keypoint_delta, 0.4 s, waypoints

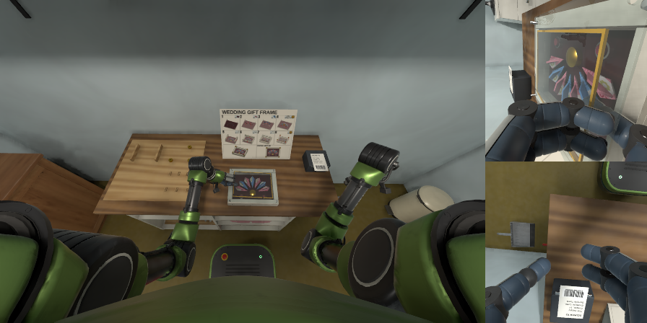R 469 624 276, 0 100 -1, -98 0 -18, 31, tips 0 -25 145, 12 24 147, -12 24 146. L -30 772 355, 85 52 -1, -52 85 1, 0, tips 0 25 146, 12 23 104, -12 23 104. Base. Head 0 57. Camera 1654, 0 85 53, 100 0 0

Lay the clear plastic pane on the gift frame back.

R500500500495500499504500501t500499500i500499500m500500500 L494500500497503501502496501t500495499i500501497m500501497 B500500500
